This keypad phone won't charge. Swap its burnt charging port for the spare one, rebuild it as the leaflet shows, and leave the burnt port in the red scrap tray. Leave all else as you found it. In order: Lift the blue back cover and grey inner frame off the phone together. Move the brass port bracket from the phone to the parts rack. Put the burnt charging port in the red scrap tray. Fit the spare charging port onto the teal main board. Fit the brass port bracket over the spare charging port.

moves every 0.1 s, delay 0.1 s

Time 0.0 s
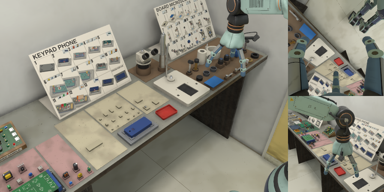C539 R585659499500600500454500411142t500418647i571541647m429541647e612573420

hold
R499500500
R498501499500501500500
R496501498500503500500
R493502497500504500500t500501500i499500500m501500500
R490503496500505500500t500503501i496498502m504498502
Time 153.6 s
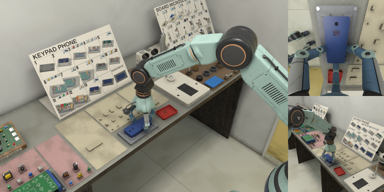C539 R499709467500600500477500597053t500465646i531518646m471517646e567603434

R500495500
R500494500
R500494500
R500495500
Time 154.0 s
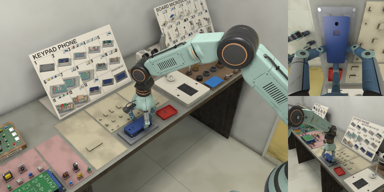C539 R499707467500600500477500597053t500465646i531518646m471516646e567603433

R500497500
hold
hold
Ri492493497m508497497
hold
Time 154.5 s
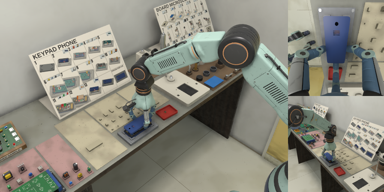C539 R499706467500600500477500597053t500465646i531518646m471516646e568602433

hold
hold
R500501500
R500503500
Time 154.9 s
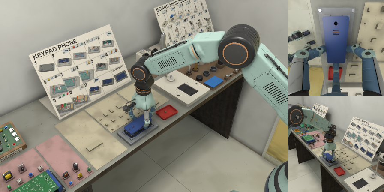C539 R499706467500600500477500597053t500465646i531517646m472517645e568602433

R500504500
R500504500
R500504500m506496499
R500504500
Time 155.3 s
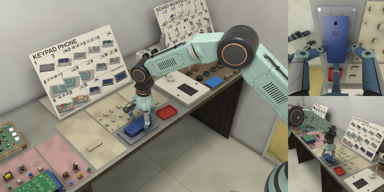C539 R499708467500600500477500597053t500465646i531517646m472517645e567603433

hold
hold
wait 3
R500500500500501500500
hold
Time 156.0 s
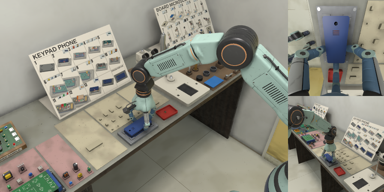C539 R499709467500600500477500597053t500465646i531517646m472517646e567603433

R500500501500501500500
hold
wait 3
R500501500
hold
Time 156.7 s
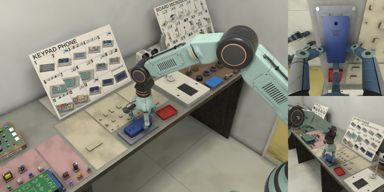C539 R499709467500600500479500598053t500465646i531518646m472517646e567603434

R500502500
R500502500
R500503500t500507498i491495498m507495498
hold
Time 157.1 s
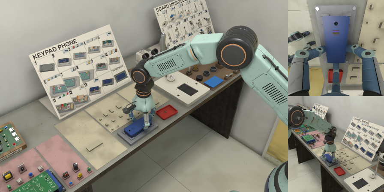C539 R499709467500600500479500598053t500465646i531518646m472517646e567603434

R500502500
R500502500
hold
hold
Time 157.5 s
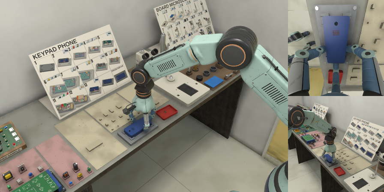C539 R499710467500600500479500598053t500465646i531518646m472516646e567604434

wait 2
Rt500504499i496497499m503498499
Rt500499500i501500500m501500500
Rt500498500i502501500m498501500
Rt500496500i504502500m496502500
Rt500494500i505503500m493504500
Rm493504500
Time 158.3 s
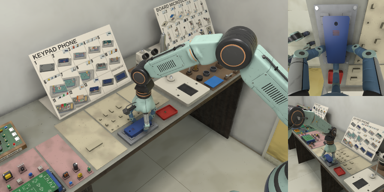C539 R499710467500600500479500598057t500462646i533519646m470517646e567604434

Ri502501500
Rm498501500
R500499500
R500498500
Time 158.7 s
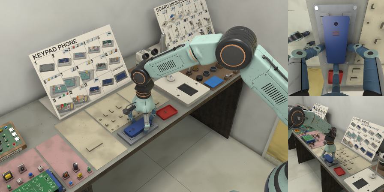C539 R499710467500600500479500598068t500458646i536521646m464521646e566604434

R500497500
R499495499
R499493499500499500500
R498490498
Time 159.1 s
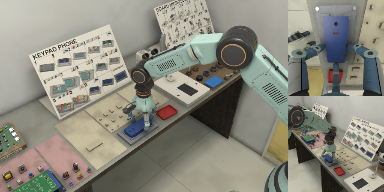C539 R499709467500600500479500598068t500458646i536521646m464521646e567603434

R498489498
R498491499
R498495499t500504500i496498500m504498500
R498498498
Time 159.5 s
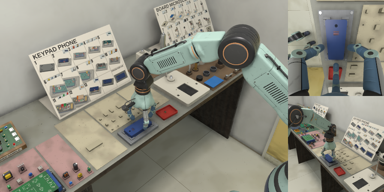C539 R498705467500600500478500598068t500458646i536521646m464521646e568602433

R496500496i496498500m504498500
R494500494t500504500i496498500m504498500
R493501493i496498500m504498500
R493501493t500504500i496498500m504498500
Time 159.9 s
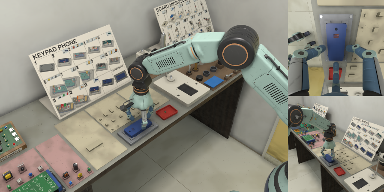C539 R497704465500600500478500598059t500462646i532519646m468519646e567602432

R493500494t500504500i496498500m504498500
R495500496i496498500m503498500
R498500497t500504500i496498500m503498500
Rt500504500i496498500m503498500
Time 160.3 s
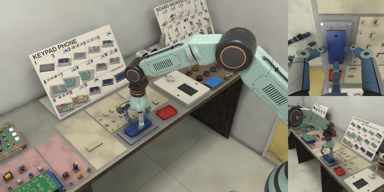C539 R494704462500600500478500598049t500467646i528516646m472516646e565604431

R500500500i497498500m503498500
Rt500504500i497497500m503498500
Ri497497500m503498500
Rt500504500i496498500m503498500
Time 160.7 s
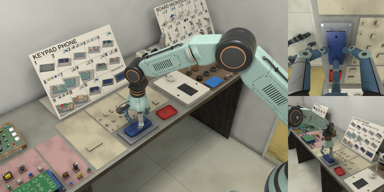C539 R494704462500600500478500598040t500471646i524514646m476514646e565604431

Rt500504500i496498500m503498500
Ri496498500m499501500
Rt500504500i496498500
Ri496498500
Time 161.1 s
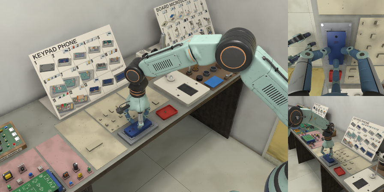C539 R494704462500600500478500598032t500476646i520511646m479513646e565604431

Rt500504500i496498500
Rt500504500i496498500
R500501500i496498500m499500500
Rt500504500i496498500
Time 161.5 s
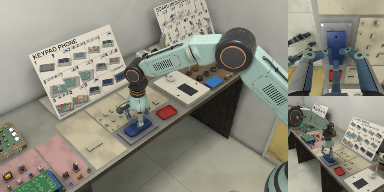C539 R494704462500600500478500598027t500480646i515509646m477514646e565604431

R500502500t500504500i496497500
R500503500i496497500
R500504500t500504500i496497500
R499504500t500504500i496498500
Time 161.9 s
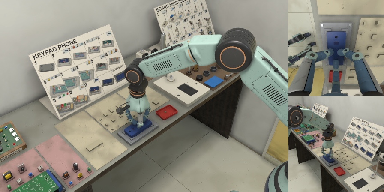C539 R494705462500600500478500598021t500485646i511506647m476514646e565604431

R499504500i496498500
R500504500t500504500i495498500
R501505500t500504500i496498500
R501506500
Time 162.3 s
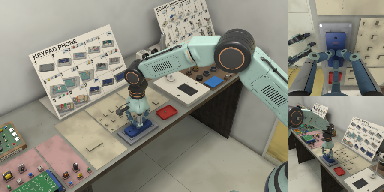C539 R493706462499600500478500598015t500489646i507504647m476514646e565605431

R502508500t500504501
Rt500504500
R502509500t500505500
R502510500t500505497i492494495m507496498
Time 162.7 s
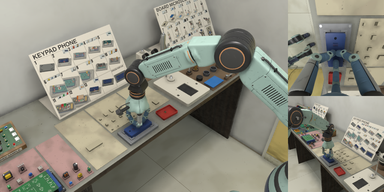C539 R493706462499600500478499598013t500492647i506504647m476514646e565604431

Rt500511493i484490490m515491494
R502510501t500516490i478486484m521488490
Rm516491492
Rm508496496
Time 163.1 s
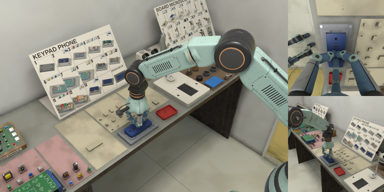C539 R493707462499600500478500598000t500494645i503504646m488507641e565605431

hold
Rt500501501i501498501m494504507
hold
Rm495503505
Rm502499502
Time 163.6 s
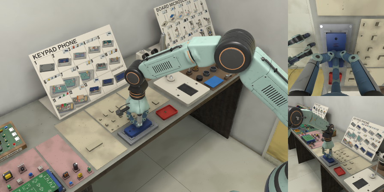C539 R493707462499600500478500598001t500494646i503505646m487507645e565605431

R502508501
R502506501m504498500
R501504501t500500499m505498500
R500502501t500501500m505497500
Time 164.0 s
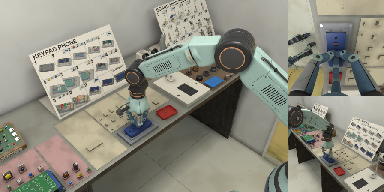C539 R493706462499600500478500598001t500494647i504504647m489507647e565604431

R500499501m505497500
R500497500t500501500m505497500
R500496500t500503498i497497498m503498498
R501497500
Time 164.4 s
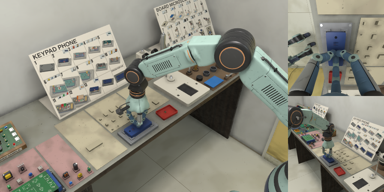C539 R493706462500600500478500598000t500492648i505504648m492504648e565604431

R502499502t500490500i509504500m492505499
R504500504t500474500i523512500m478513500
R507499506t500470500i526514500m474516500
R508499507t500478499i525514499m478513500
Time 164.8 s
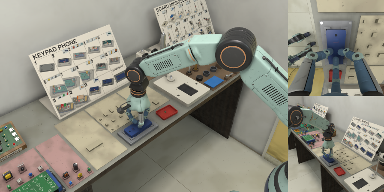C539 R495705463500600500478500598028t500476648i517510647m480511647e566604431

R509499507t500486499
R508499507
R506499506
R503500503t500499500
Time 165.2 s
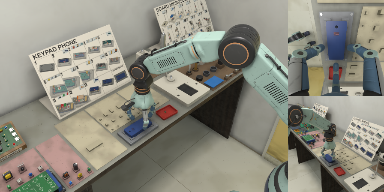C539 R498704466500600500478500598068t500458647i536521646m464521647e568602432

hold
hold
R500502500
R500503500
R500505500
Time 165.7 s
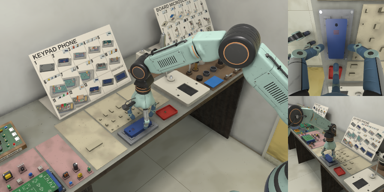C539 R499705467500600500478500598069t500457647i537521646m463521647e568602433

R500507500
R500508500
R500508500
R500506500
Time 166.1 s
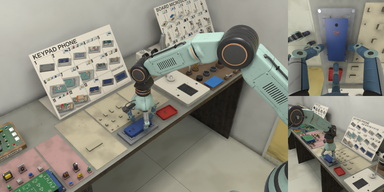C539 R499707467500600500478500598069t500457647i537521646m463521647e567603433

R500504500
hold
hold
hold
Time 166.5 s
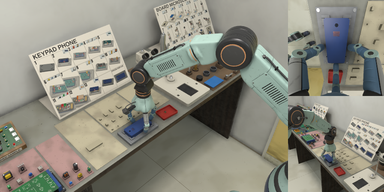C539 R499709467500600500478500598069t500457647i537521646m463521647e567603433

Rt500505500i496498500m505497500
hold
Rt500505500i496498500
Rt500505500i496498500m505497500
Rt500505500i496497500m505497500
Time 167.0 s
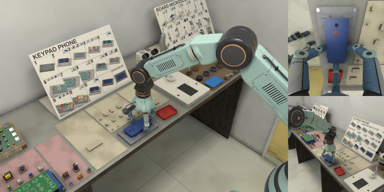C539 R499709467500600500478500598060t500462647i533520646m468519647e567603433

Rt500505500i496497500m501500500
Rt500502500i498499500m503498499
Rt500501499
hold
hold
hold
hold
R500500500
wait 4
R500499500
R500498500
hold
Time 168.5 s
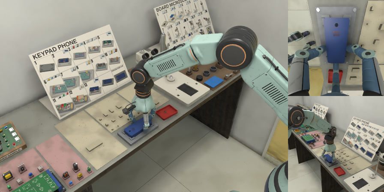C539 R499709467500600500478500598057t500464646i532519647m469518647e567603433

Ri498498499m503499499
hold
hold
Ri499498499
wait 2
Rt500501500i499499500m501499500
Rt500499500i499500500m499500500
Rt500498500i502501500m498501500
Rt500496500i504502500m496502500
Rt500490500i510505500m491506500
Rt500490500m490506500
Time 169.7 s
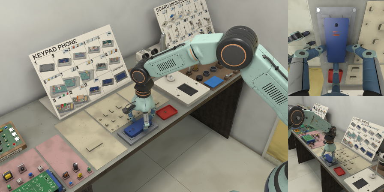C539 R499709467500600500478500598061t500462647i534520646m467519647e567603433

Rt500492500
hold
Rm499501500
hold
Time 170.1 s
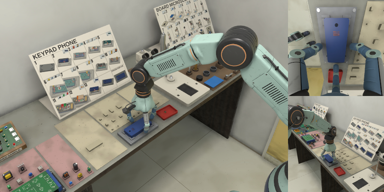C539 R499709467500600500478500598081t500451647i542524646m458525647e567603433

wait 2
R500498500
R500495500
R500491500
R500487499
R501482499
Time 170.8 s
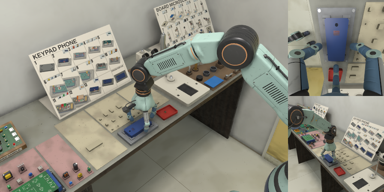C539 R499707467500600500478500598081t500451647i542524646m458525647e567602433

R502478499t500494500i505503500m495503500
R505475498t500482500i515509500m484509500
R510472495t500472500i525514500m475514500
R514471492t500475500i521512500
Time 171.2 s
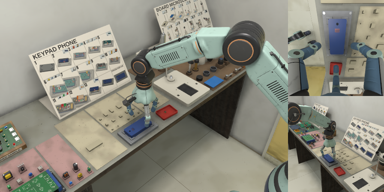C539 R500697466500600500478500598093t500445647i547527647m453527647e571598431

R518471489t500486500i516509499m485509499
R521477488t500494500m493504499
R522483488t500495499i503502500
R522487487t500497499
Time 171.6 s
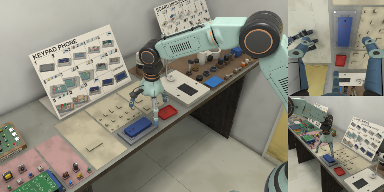C539 R508686462499600500478499598142t500420647i571541646m430541647e580588427

R523489487t500499500
R521493488
R517496490
R512498494
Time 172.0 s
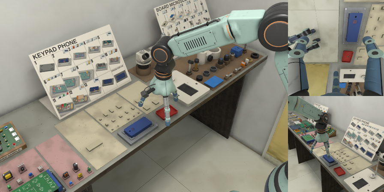C539 R517681456499600500478499598142t500417647i571541647m429541647e589581422

R507499497
R503499498
R501500499
hold
